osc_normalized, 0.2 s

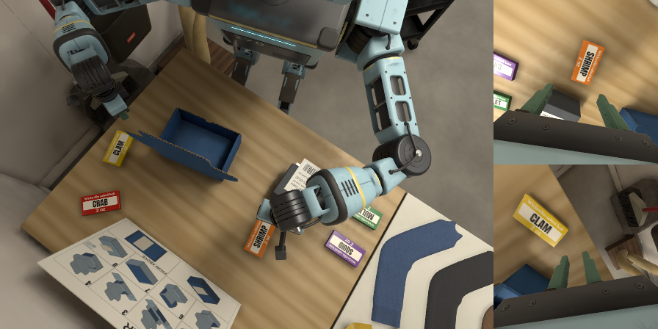R 397 -360 882, -1 0 -100, -59 -81 0, 26. L 574 174 919, 0 0 -100, -5 -100 0, 84. Base. Camera 696 90 1766, -28 -4 -96, -30 95 4

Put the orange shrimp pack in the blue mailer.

[0.000, 0.000, 0.000, 0.000, 0.000, 0.000, 0.53, 0.133, -0.072, -0.104, 0.002, -0.001, -0.040, -0.52, 0.000, 0.000, 0.000]
